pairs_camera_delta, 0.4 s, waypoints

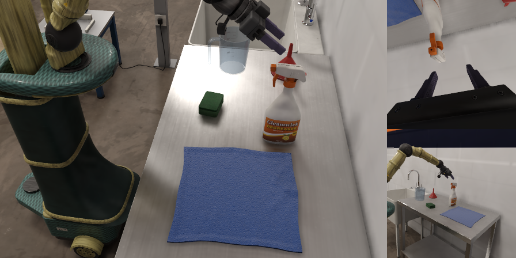R 226 -230 983, 79 52 33, 14 -68 72, 70. Camera 823, 0 -73 -68

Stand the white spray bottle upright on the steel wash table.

position x=-42 y=+20 z=-20 rotation rx=+0.6 ry=+0.0 rz=+0.7 grip=+5
